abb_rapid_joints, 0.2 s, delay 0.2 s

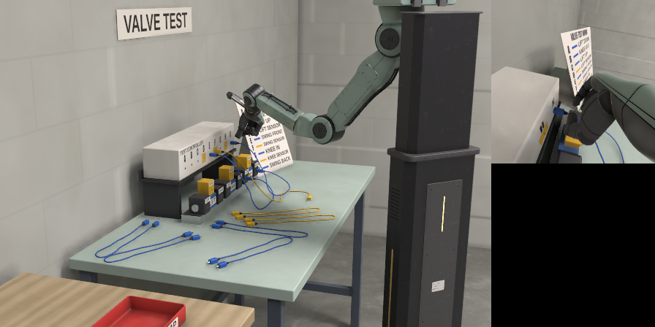R joints -27 33 78 -30 -79 82, 775 249 201, 33 29 -90, 66 -76 0, 8, tips 22 37 128, 24 76 131, 8 53 89, -13 48 79. Torso joints 733. Base. Camera -1644 1250 748, 89 -38 -24, -39 -92 -1
MoveAbsJ [-26.7,33.3,78.1,-30.3,-78.7,81.8], vmax, fine, tool0;
g_MoveTo 7.9;
Set_thumb [22.0,37.3,128.4];
Set_index [23.5,76.0,130.8];
Set_middle [8.2,52.7,89.5];
Set_ring [-13.3,48.4,79.4];
Set_torso [733.0];
Set_base [0.0,0.0,0.0];

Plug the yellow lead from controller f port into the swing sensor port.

MoveAbsJ [-25.5,30.9,83.7,-28.0,-79.9,77.3], vmax, fine, tool0;
g_MoveTo 10.9;
Set_thumb [22.0,35.3,128.4];
Set_index [23.5,78.0,129.9];
Set_middle [8.2,52.8,89.7];
Set_ring [-13.3,48.3,79.5];
Set_base [0.1,0.0,0.0];
